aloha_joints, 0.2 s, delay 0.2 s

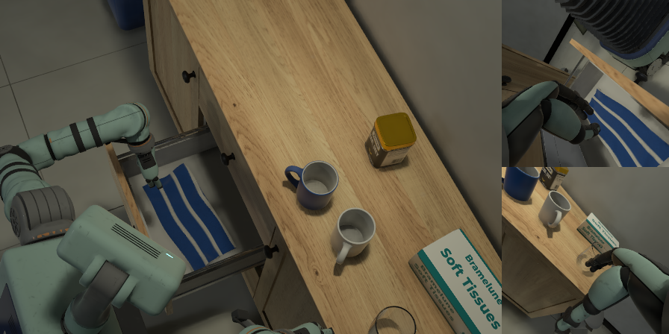R joints 125 83 -68 137 -128 108 -131, 469 -161 951, 0 0 -100, 100 0 0, 81, tips 13 -10 103, 18 89 104, 3 90 105. L joints 1 47 18 106 112 -103 -60, 382 410 577, 14 12 -98, -1 99 12, 15, tips 13 -26 103, 18 -53 104, 4 -55 104. Torso joints 79. Camera 208 -305 2200, 23 36 -90, 91 -40 8
[0.026, 0.826, 0.306, 1.856, 1.948, -1.797, -1.042, 0.19, 0.013, -0.026, 0.103, 0.018, -0.053, 0.104, 0.004, -0.055, 0.104, 2.187, 1.449, -1.181, 2.383, -2.238, 1.878, -2.287, 1.00, 0.013, -0.010, 0.103, 0.018, 0.089, 0.104, 0.003, 0.090, 0.105, 0.079]

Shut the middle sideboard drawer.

[-0.289, 0.533, 0.588, 2.081, 1.986, -1.738, -1.428, 0.03, 0.013, -0.027, 0.103, 0.018, -0.052, 0.104, 0.004, -0.053, 0.106, 2.185, 1.447, -1.182, 2.382, -2.240, 1.876, -2.287, 1.00, 0.013, -0.010, 0.103, 0.018, 0.089, 0.104, 0.003, 0.090, 0.105, 0.079]
